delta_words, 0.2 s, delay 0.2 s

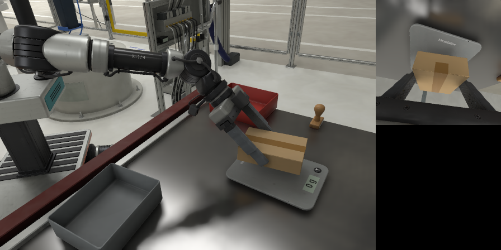R 169 431 548, 63 71 -32, 45 0 89, 98. Camera 512, -4 54 84, 100 7 0

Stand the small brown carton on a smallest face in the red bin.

R up 9 tipaway 0 close 10
